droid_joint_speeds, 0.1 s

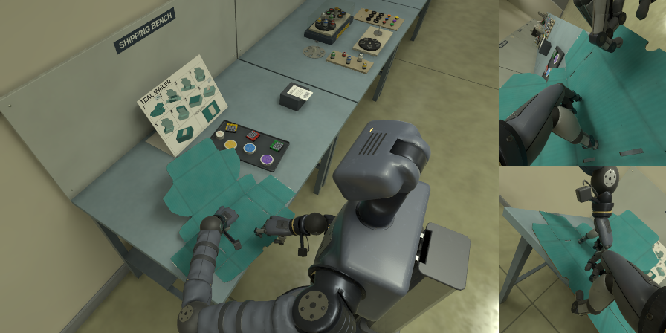R joints -34 8 -27 132 -22 -46 17, 320 -72 31, 27 7 -96, 94 22 28, 28, tips 16 17 107, 16 76 107, 6 44 74, -10 40 66, -21 39 60. L joints 57 21 -87 85 72 -40 -43, 489 -56 15, 27 -4 -96, 15 99 0, 61, tips 13 7 124, 13 -95 127, 6 -44 74, -10 -40 66, -21 -39 60. Torso joints 796. Base. Camera 107 454 1152, 30 -56 -77, -88 -47 -1

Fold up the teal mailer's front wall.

[-0.05, -0.06, 0.02, 0.03, 0.00, 0.01, -0.08, 0.71, 0.000, 0.000, 0.000, 0.000, 0.000, 0.000, 0.000, 0.000, 0.000, 0.000, 0.000, 0.000, 0.000, 0.000, 0.000, 0.00, 0.01, 0.00, 0.03, -0.03, 0.00, 0.03, 0.36, 0.000, 0.000, 0.000, 0.008, -0.022, -0.004, 0.000, 0.000, 0.000, 0.000, 0.000, 0.000, 0.000, 0.000, 0.000, -0.007, 0.000, 0.000, 0.00]
